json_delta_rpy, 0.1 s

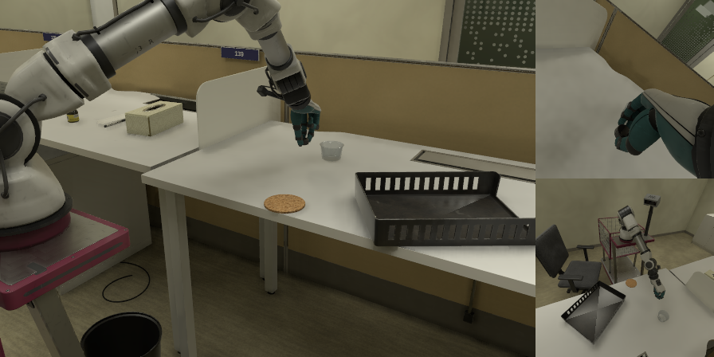R 1031 -221 91, 8 0 -100, 99 9 8, 20, tips 15 28 124, 24 63 125, 6 64 125, -10 42 56. Camera -112 -856 504, 77 51 -38, 55 -84 -1

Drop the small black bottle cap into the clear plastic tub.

{"arm": {"position": {"x": 24.0, "y": -5.2, "z": 0.4}, "rotation": {"roll": 0.1, "pitch": -1.3, "yaw": 0.2}, "grip": 0.06}}
